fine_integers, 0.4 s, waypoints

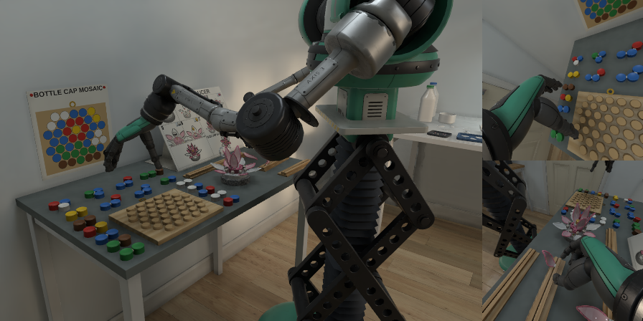R 193 -435 72, -45 27 -85, 55 83 -3, 23, tips 15 20 124, 15 74 126, 6 43 74, -10 40 66, -21 39 59. L 550 14 165, 0 0 -100, -100 0 0, 96, tips 15 12 123, 21 -106 124, 4 -106 125, -13 -107 122, -28 -104 102. Base. Camera 279 882 476, 0 -95 -32, -100 0 1
19301,-43500,7200,-7620,-24866,-1755,2317,1486,2031,12414,1532,7366,12558,630,4329,7430,-998,4020,6602,-2110,3897,5938,55001,1391,16544,22195,-22193,-51,9600,1511,1200,12309,2107,-10568,12422,401,-10623,12529,-1250,-10687,12155,-2812,-10440,10220,0,0,0

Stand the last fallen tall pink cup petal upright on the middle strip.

20364,-46900,6941,-9142,-29684,73,2305,1495,2005,12415,1521,7306,12553,627,4330,7441,-1002,4019,6615,-2079,3900,5941,54932,1428,16591,22226,-22197,-18,9600,1511,1200,12309,2107,-10568,12422,401,-10623,12529,-1250,-10687,12155,-2812,-10440,10220,13,7,-1
